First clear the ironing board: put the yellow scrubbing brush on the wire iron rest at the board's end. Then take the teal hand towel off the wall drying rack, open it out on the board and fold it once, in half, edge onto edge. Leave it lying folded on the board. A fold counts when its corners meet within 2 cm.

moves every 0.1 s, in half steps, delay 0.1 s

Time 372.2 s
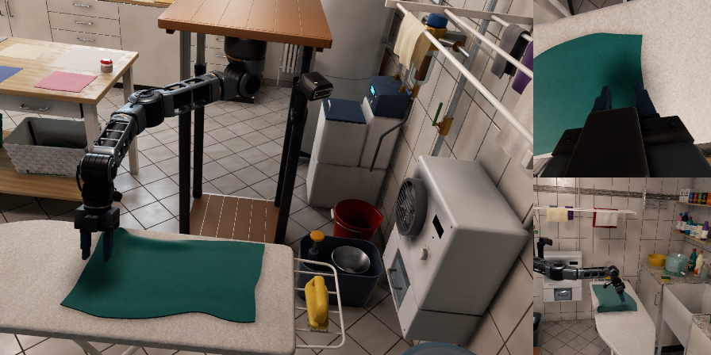C534 R412708449501595468400502503043e421653557

R478526602534498488500
R484528598532498487500e478510528
R487522582525498487500e482508523
R491514558520498492500e492506512
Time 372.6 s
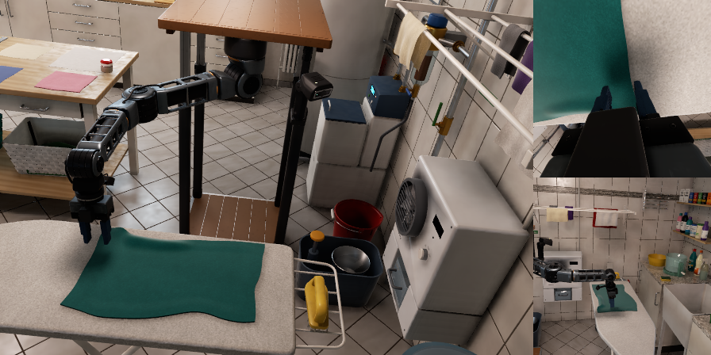C534 R407714470508599490400509503043e415654564

R497508533512500496500
R502500513
hold
hold
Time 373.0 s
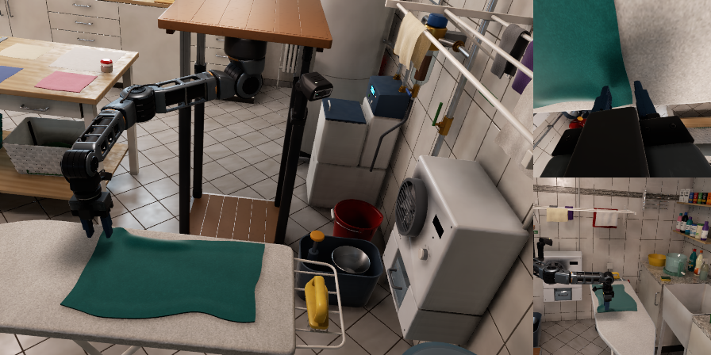C534 R405716477512599499401512503043e413655566

hold
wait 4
R506510494500496500500
R508524488500492500500
R508528490500492500500
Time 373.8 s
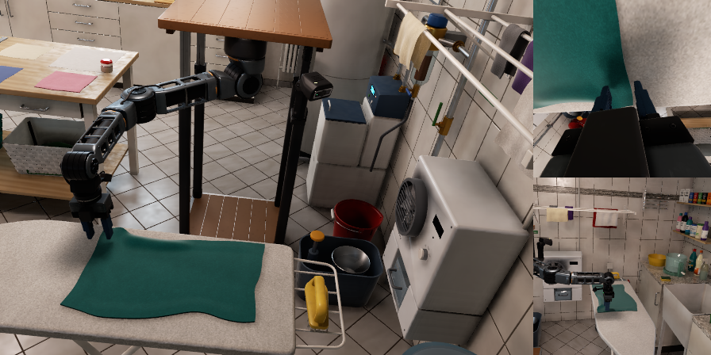C534 R406718476512599500401512501043e414656565

R502520494500494500500
R503516497
R504512501
R506506502
